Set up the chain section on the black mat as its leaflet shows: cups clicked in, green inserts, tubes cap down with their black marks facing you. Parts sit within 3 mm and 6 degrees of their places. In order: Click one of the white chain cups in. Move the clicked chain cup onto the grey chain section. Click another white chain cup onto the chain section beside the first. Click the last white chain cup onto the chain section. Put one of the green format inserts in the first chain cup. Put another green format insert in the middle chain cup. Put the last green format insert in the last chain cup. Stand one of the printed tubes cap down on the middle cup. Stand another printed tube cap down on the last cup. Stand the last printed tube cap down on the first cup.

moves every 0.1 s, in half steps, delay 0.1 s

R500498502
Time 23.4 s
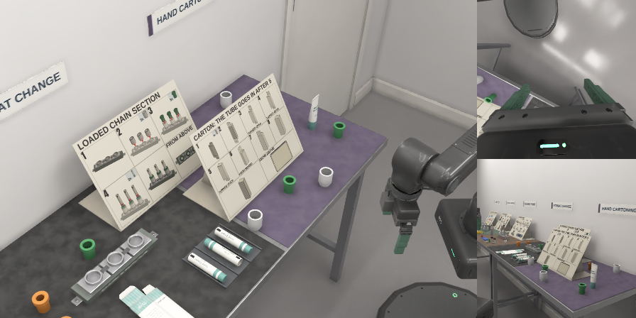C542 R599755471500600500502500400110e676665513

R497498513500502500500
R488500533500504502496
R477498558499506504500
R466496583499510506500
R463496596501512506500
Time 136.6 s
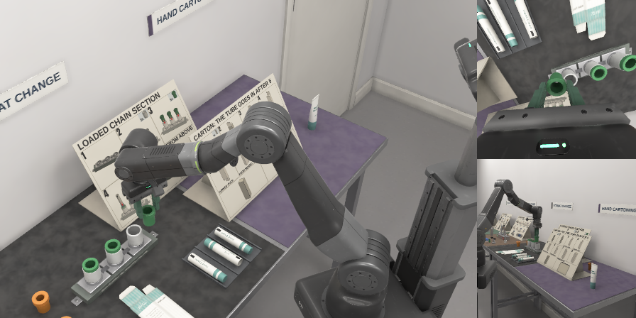C542 R444786514501600500421500438041e519686478

R463520495
R484514495
hold
hold
R502498500
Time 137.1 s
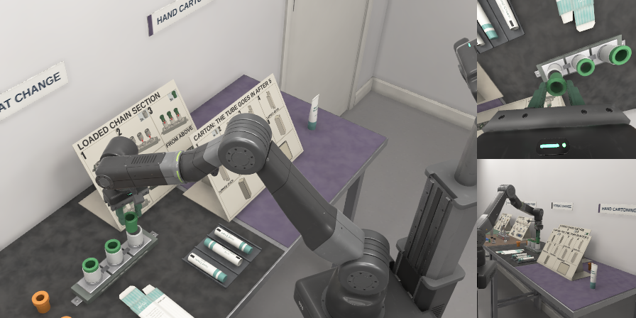C542 R434791512500600500421500439041e511693478

R502498500
hold
hold
R504496500
R506496500
hold
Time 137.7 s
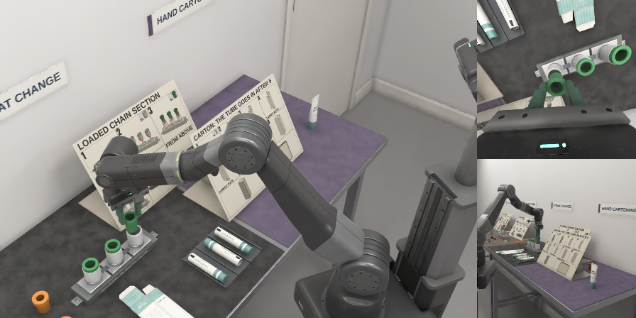C542 R434791513500600500421500439041e511693478

R504498500
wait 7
R506500498
R508500497
R508502499
R508506499
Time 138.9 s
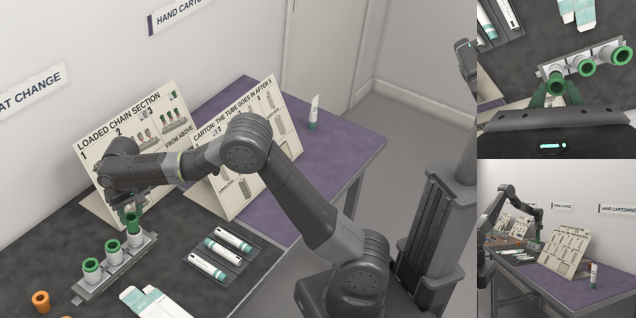C542 R435791513500600500421500439041e512692478

R506510500
R504510498
R502510498
R502508498
R504508498
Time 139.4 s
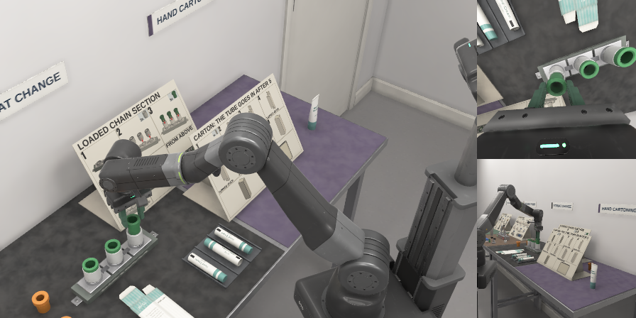C542 R436794513500600500421500439041e511692478

hold
R504500498
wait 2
R504502498
R504508498
R504514500
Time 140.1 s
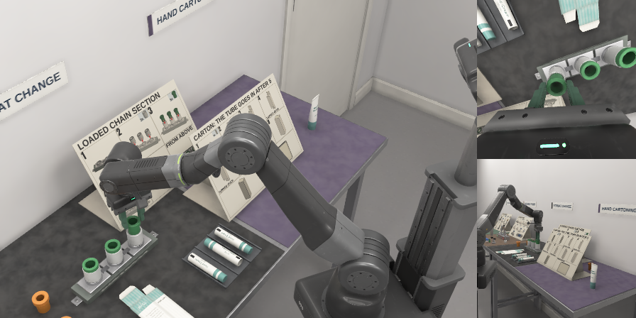C542 R436795513499600500421500439041e511693478

R504518500
R502520500
R502518500
R502514500
R504510500
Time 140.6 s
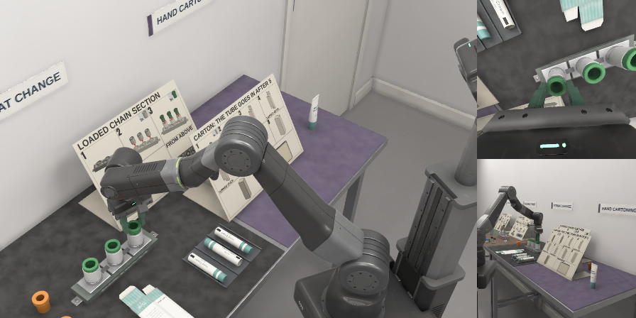C542 R436801513500600500421500439041e509695479

R504508498
R504506498
R504506498
R504508498
hold
hold
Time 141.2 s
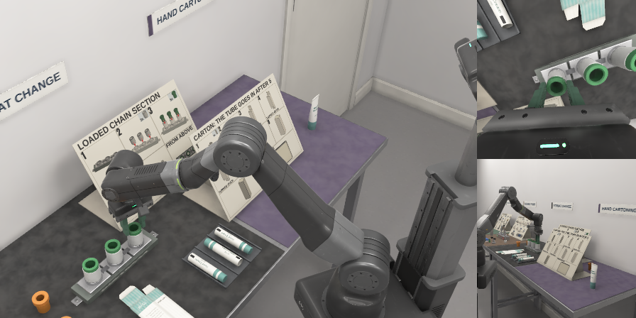C542 R436802513499600500421499439041e508695479

R504500498
R504496498500500498518
R504494498
hold
hold
hold
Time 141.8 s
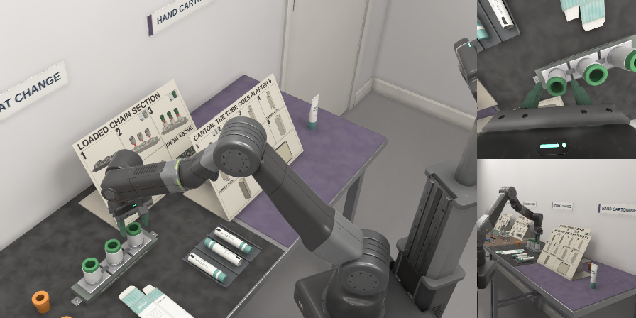C542 R436802513500600500421500439059e508695479

hold
R504482500
R508464499
R518452501500498500500
R534454503500496500496
R557470506500494500500
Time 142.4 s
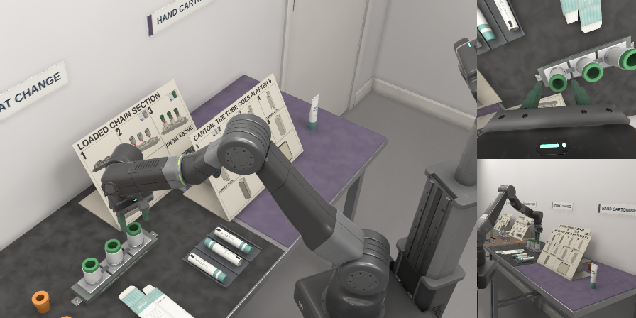C542 R437796513500600500421500438059e511692479

R579488508500492500493
R593502513500490500500
R597510514500488500496
R601510514500488500500
R604508516502488500497
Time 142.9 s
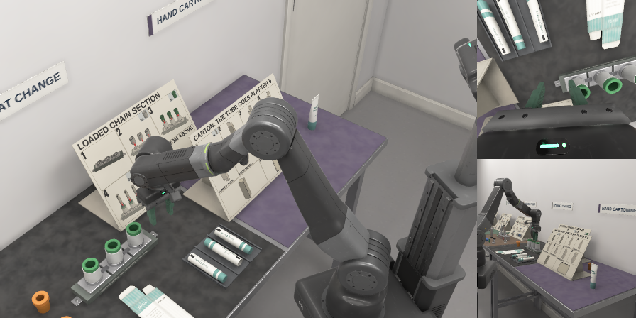C542 R458793516500600500427500432048e525682479

R603508514502488500500
R599510512500488498497
R597512510500488498500
R593516509500490500500
R579524508500492500500
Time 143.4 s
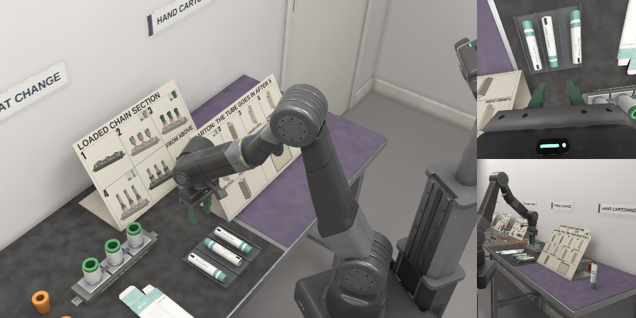C542 R484796520500600500435500424042e539674480

R561534509500494498500
R543546509
R533550505
R520540502
R510524501
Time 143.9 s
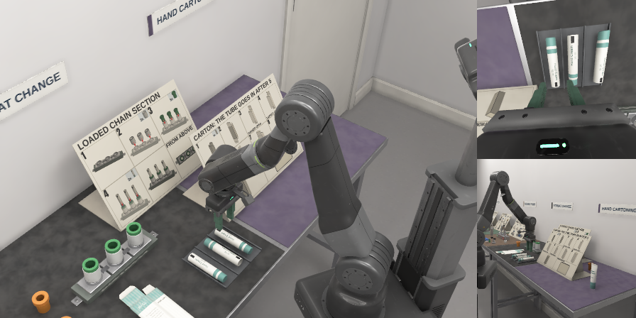C542 R499807522500600500438500421042e540674484

hold
R502502500
hold
hold
R502498498
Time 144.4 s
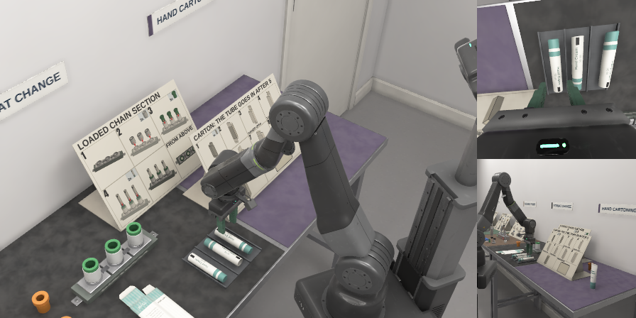C542 R501810523500600500438500421042e538676485

hold
hold
R500500496
hold
hold
hold
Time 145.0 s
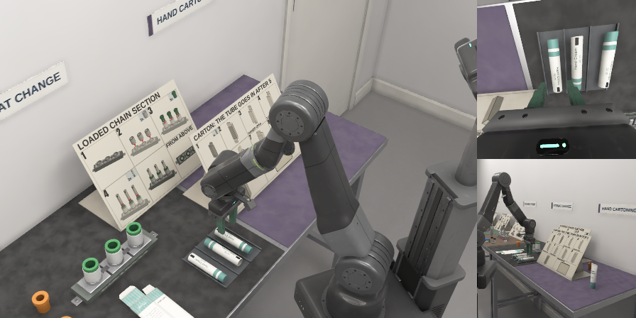C542 R501810522500600500438500421042e538676485

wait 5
R502506500
R502514500
R502524500
R500532500
R500536500
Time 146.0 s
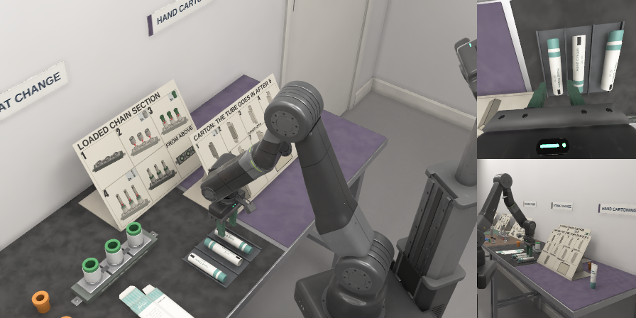C542 R501814523500600500438500421042e536677486

R500534500
R500524500
R500514498
R502506498
hold
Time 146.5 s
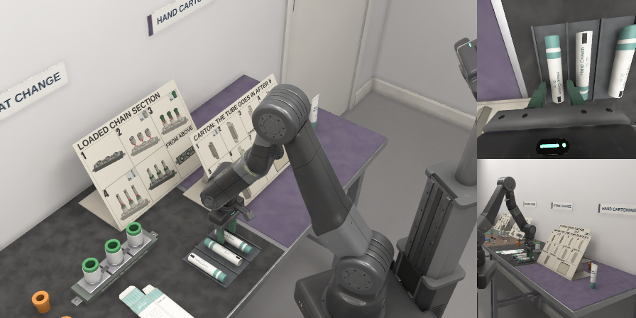C542 R500821523501600500438500421042e530681489

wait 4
R500498500
hold
hold
hold
R502500498500498502496
hold
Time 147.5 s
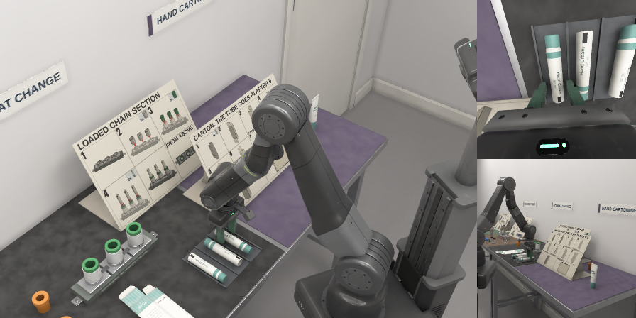C542 R500821523500600500438500421042e530681489

R502498500500500500500
hold
R500500498502500500496
R500500498
R502498498500500500496
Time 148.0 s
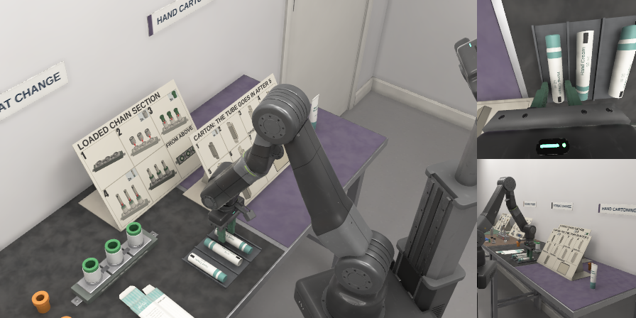C542 R500821523500600500439500421034e530681489

hold
R502498500500500500496
hold
R502500498500500500496
hold
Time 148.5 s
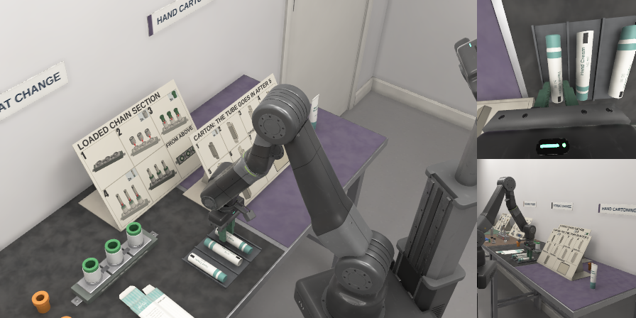C542 R500821523500600500439500421026e530681489

R502500498500500500496
hold
R502500498500500500496
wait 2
R500478498
R500454498500500502500
R498428498502498506500
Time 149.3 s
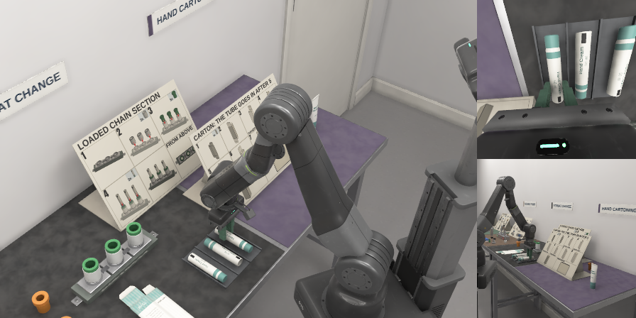C542 R500818523500600500439500421023e531680489

R496412496507498508500
R493404492509496509500
R487410489509494513500
R471426486510492519500
R451446486510490525500
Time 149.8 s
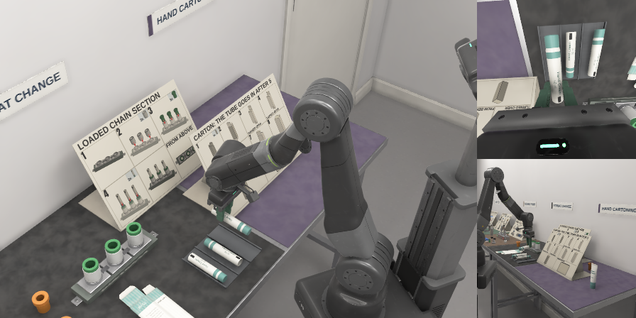C542 R497795521490599507442500419023e549670478

R433470485508488529500
R423488486506488530500
R419498484508488529500
R418498482508488531500
R420492480509490533500
